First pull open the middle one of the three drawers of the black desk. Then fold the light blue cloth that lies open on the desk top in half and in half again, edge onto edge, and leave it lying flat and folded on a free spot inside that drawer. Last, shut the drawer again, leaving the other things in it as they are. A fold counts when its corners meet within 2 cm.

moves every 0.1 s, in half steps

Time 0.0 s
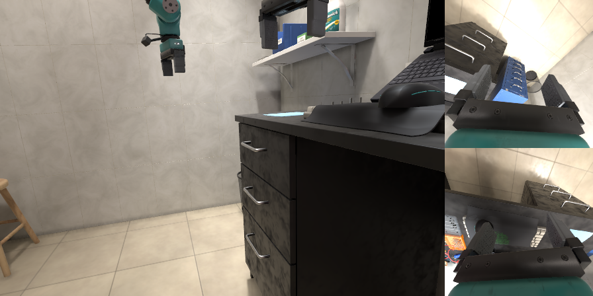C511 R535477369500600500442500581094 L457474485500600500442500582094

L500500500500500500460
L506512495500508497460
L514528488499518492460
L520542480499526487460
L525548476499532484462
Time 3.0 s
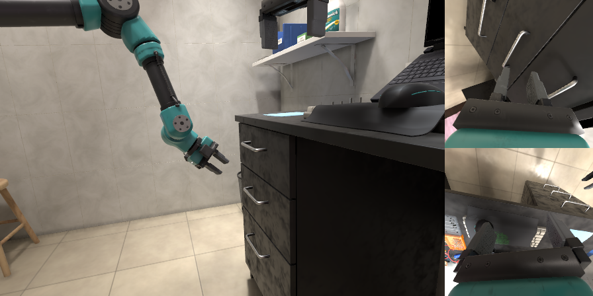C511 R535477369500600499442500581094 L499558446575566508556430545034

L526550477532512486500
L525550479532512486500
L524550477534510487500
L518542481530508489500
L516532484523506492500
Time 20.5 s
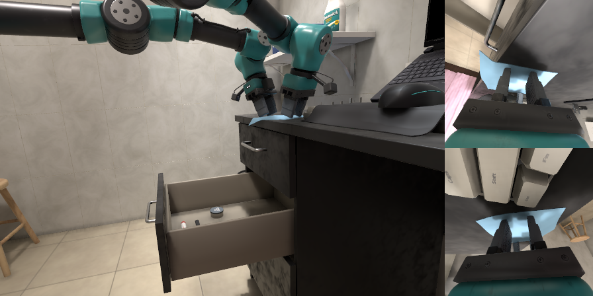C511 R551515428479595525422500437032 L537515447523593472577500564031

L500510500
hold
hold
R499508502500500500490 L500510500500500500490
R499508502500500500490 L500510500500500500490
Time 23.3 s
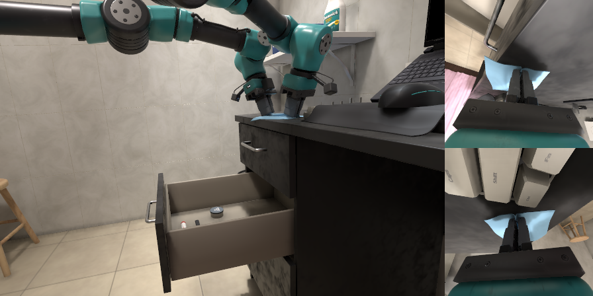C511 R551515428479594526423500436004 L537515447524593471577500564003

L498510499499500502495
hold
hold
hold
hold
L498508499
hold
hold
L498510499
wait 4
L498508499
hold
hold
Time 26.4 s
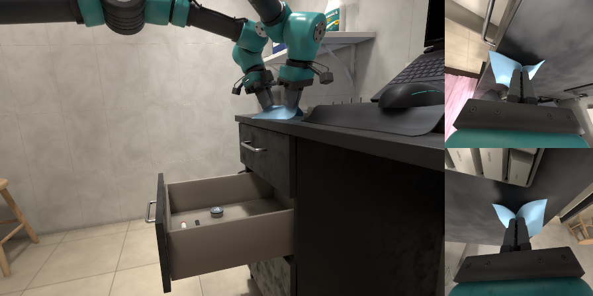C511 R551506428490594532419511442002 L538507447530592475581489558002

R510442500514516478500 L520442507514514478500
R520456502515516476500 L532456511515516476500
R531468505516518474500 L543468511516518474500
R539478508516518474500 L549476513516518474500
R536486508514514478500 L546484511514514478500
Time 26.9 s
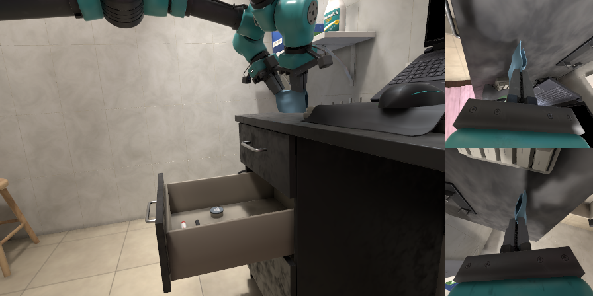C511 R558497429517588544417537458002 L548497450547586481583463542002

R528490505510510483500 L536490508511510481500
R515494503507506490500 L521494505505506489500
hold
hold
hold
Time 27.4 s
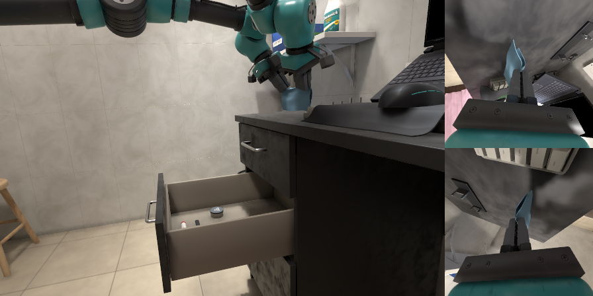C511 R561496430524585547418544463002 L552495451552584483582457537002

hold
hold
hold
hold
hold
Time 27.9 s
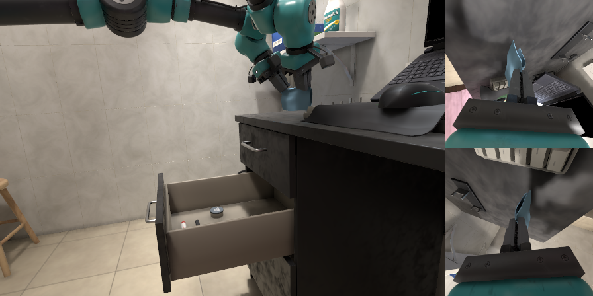C511 R561496430524585547418543463002 L552496451552584483582457537002

hold
hold
hold
hold
R490514497499502502500 L491514499500500503500
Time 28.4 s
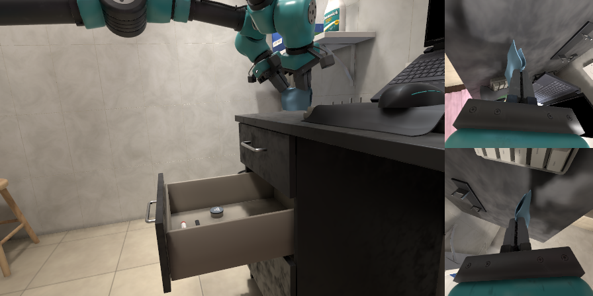C511 R561496430524585547418543463002 L552496451552584483582457537002

R479526495498502503500 L479526495499500504500
R469530492497500505500 L469530492497500505500
R463528490497500508500 L461528492497500508500
R460528491497500508500 L459528492497500508500
R460528491496500509500 L460526491496500509500
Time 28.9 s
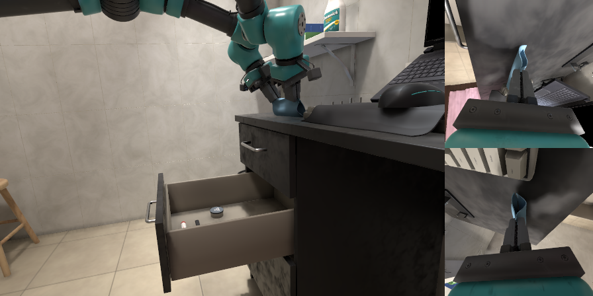C511 R551504428519588544415537462002 L542504449547586480585463538002

R460526491495500511500 L460526491495500511500
R463526490495500511500 L464526492495500511500
R467524491496500509500 L466524493496500509500
R471522492496500509500 L470520493496500509500
R475516494497500508500 L475514494497502508500
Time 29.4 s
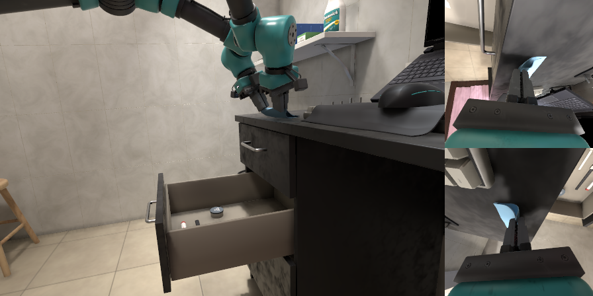C511 R542510426511591540412528461002 L533510447539589477587472540002

R479514495498500506500 L479514495498502506500
R488506496 L488506496
R496502499499500502500 L496502499499500502500
R500500500 L500500500
hold
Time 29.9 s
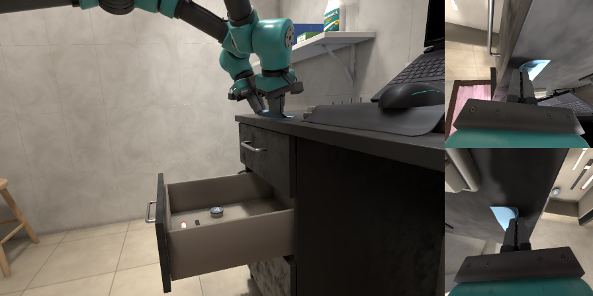C511 R540512425509591540412526461002 L531511446537590476588475540002

hold
R500500500500500500516 L500500500500500500516
hold
hold
hold
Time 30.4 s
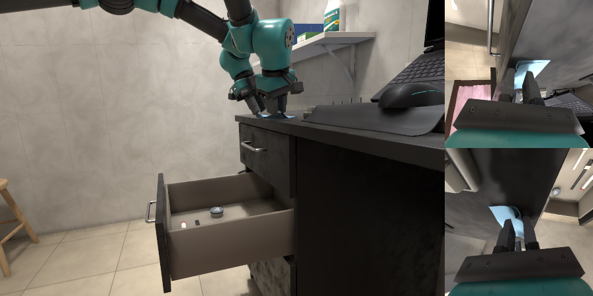C511 R540512425509591540412526461018 L531512446537590476588475540018

R498500499
R494500498 L494500498
R489500495 L487500493
R478502489 L478502489
R470498483500502500500 L469498488500500500516
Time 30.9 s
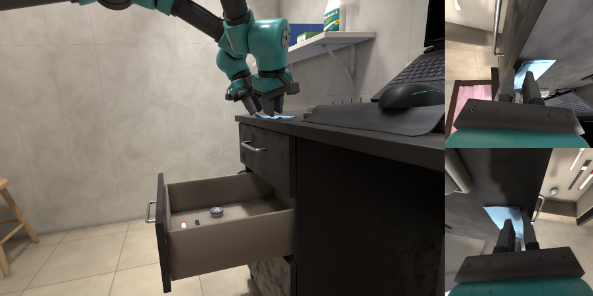C511 R536512423509591540412526461018 L527512444537590476588475540018

R466484478498512503500 L459486492
R473474476495524506526 L448472500504500498500
R488474486494530508500 L435472505508502496500
R503482500494534508500 L419480506510506493500
R509486509494536508500 L406488504514508490500
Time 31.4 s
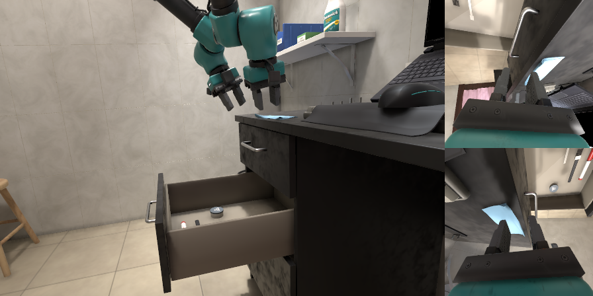C511 R532507420512593534404519481036 L512506445540589480588469537034

R510486510496534509500 L398494501515508489500
R510486510495534511500 L396502497515508489500
R512488511494532508500 L401510493514508490500
R509492509495528506500 L418514491510506493500
R507494507497522505500 L435514491507504493500
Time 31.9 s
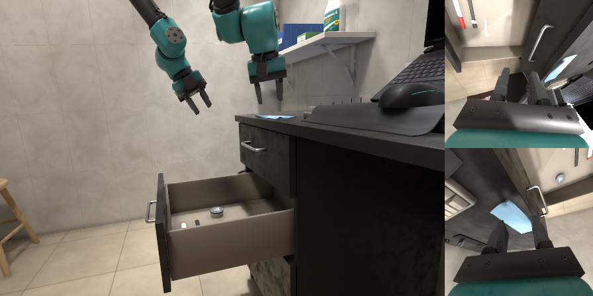C511 R535503422514596525401511512044 L484508443548587489586455525034

R507494507497522505500 L440514491506504495500
R506496509495526506500 L428522490506506495500
R506498512494530508500 L412532486510506493500
R507500515494532508500 L410542482509506491500
R507502515493536510500 L408548481507506493500
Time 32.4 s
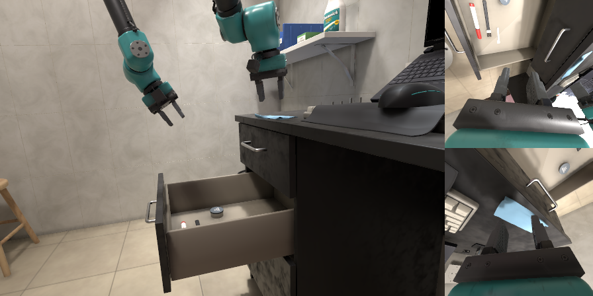C511 R537502425513598517407506535044 L465514440553584492584448518034

R506506516493536510500 L412554479506504492500
R506506516494534508500 L416560479506502492500
R504506518494534508500 L422568481503500492500
R504506518494534508500 L426574479503500492500
R504508518494534508500 L434580482504498491500
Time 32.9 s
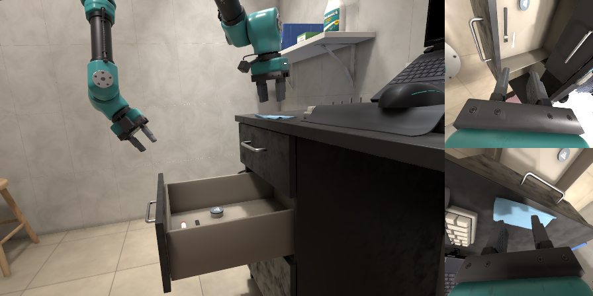C511 R538504430508599507425501566044 L440534434560580496579441513034

R504508518496534509500 L442584485503496490500
R504506518495534511500 L451592487504492488500
R503506517493534510500 L461596489507490487500
R504506515495530506500 L472600495509490484500
R503504512497522505500 L481602499510488483500
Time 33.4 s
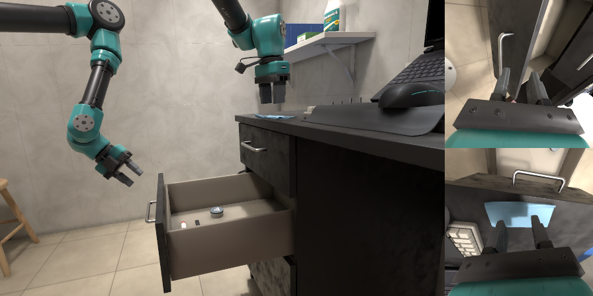C511 R539506434502600501447500585044 L430557431569572504571431515034

R503502507498514503500 L492594501513488482500
R500502503499506502500 L499586504514488483500
L503564507512490487500
L504542505507494490500
L503522502503496495500
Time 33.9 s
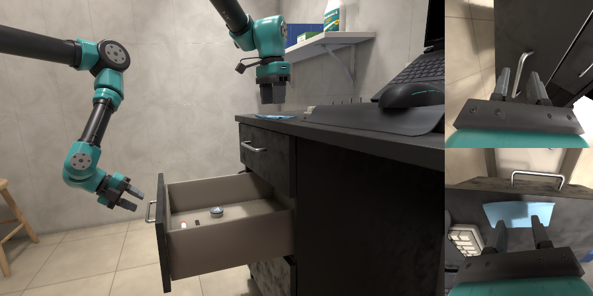C511 R540506435500600500453500588044 L429578432577561518559421514034

hold
L502500501
hold
R499502502
R500516503500504500500
R503532502500510500500
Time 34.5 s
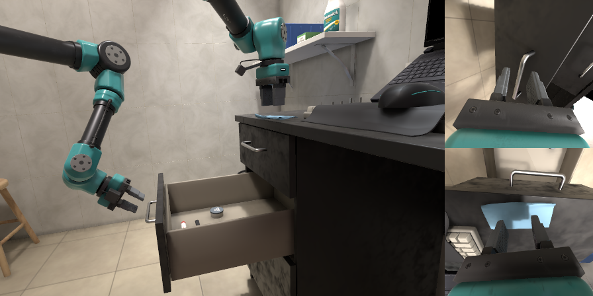C511 R540508436500600500455500589044 L429578433577561518559421514034

R503540502500510500500
R502540501
R500530500
R500516500
R500510500
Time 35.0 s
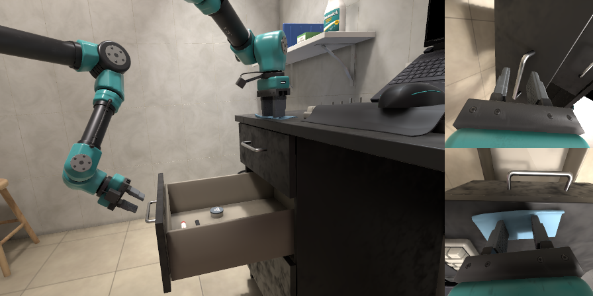C511 R540516436500600500458500591044 L429578432577561518559421514034

R500510500
R500510500
hold
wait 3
R500510500500500500490
R500510500500500500490
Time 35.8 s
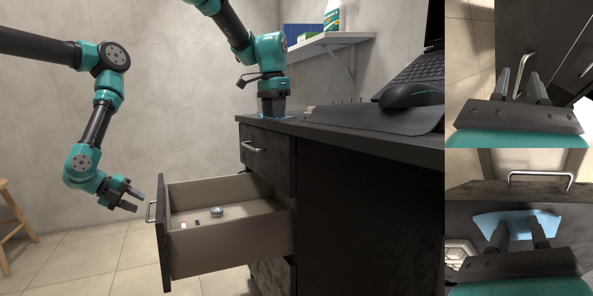C511 R540516436500600500458500591040 L429578432577561518559421514034

R498508499499500502490
R498510499499500502490
R500510500500500500490
R498510499500500500490
R498510499500500500490
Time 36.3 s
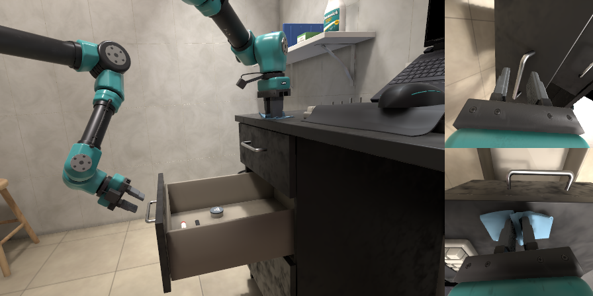C511 R540516436500600500458500591012 L429578432577561518559421514034

R498510499500500500492
R498510499499500502494
R498510499499500502495
hold
hold
R499490502511500505500
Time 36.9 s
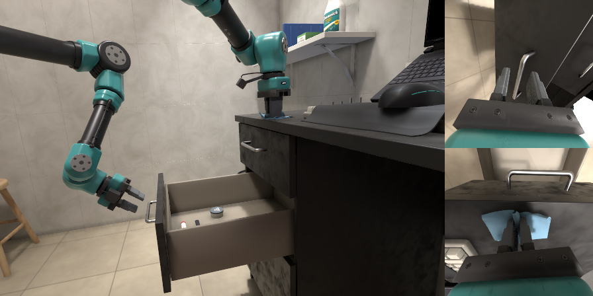C511 R540516436500600500458500591009 L429578432577561518559421514034

R496478502520500510500
R496464502522496511500
R492456504519490508500
R490448497506482502500
R487448493495474497500
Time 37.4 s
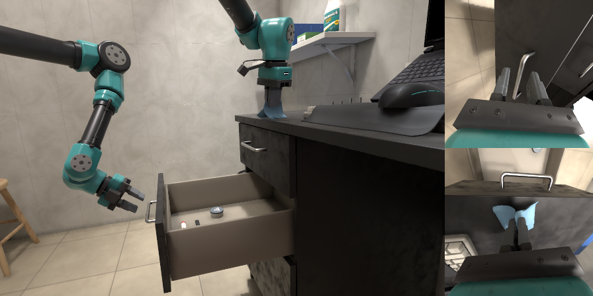C511 R539508436493599515454484587004 L429578433577561518559421514034

R487454493491474496500
R492462494489480495500
R495476497492488497490
R497490498497494498500
hold
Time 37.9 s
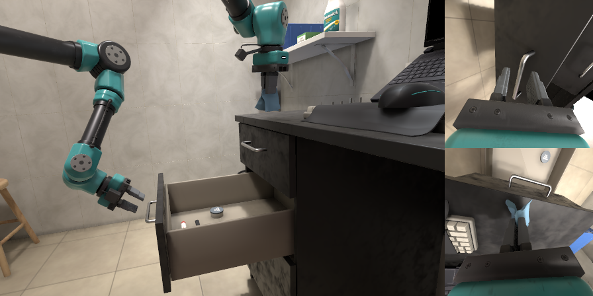C511 R537498435495600506438492578003 L429578432577561518559421514034

R499498502500498500500
hold
R500500500
hold
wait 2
R481502496499492494500
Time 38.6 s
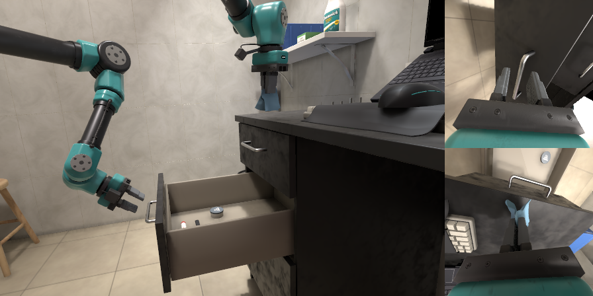C511 R536498435495600506437492578003 L429578432577561518559421514034

R460504491495484489500
R442504488494476484500
R430508484494472484500
R426510484494470481500
R430516484494470481500
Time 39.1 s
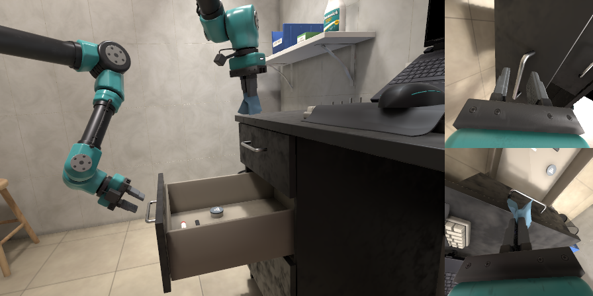C511 R521500432508600502421506562003 L429578433577561518559421514034

R439522488493470483500
R450530491493470483500
R457542494494470481500
R466552496494470481500
R477564498494470481500
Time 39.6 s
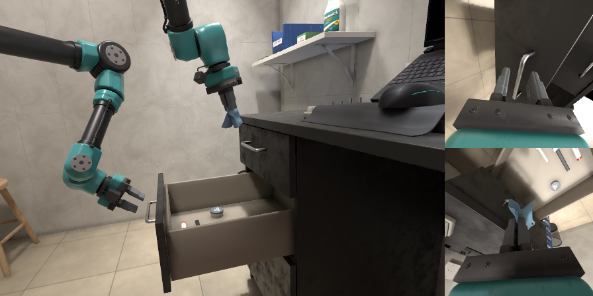C511 R507510429526597500410524536003 L429578432577561518559421514034

R486574502494470481500
R492580504496470482500
R494584505494470481500
R498584506494470481500
R500588507494470481500
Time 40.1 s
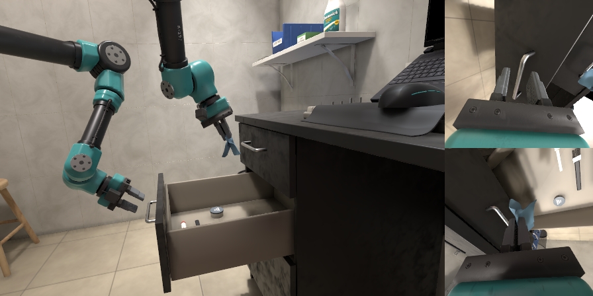C511 R504531431542591504409541507003 L429578433577561518559421514034

R503588507495470479500
R507592507496472475500
R516590512498476472500
R526592516499480470500
R536588516503488468500
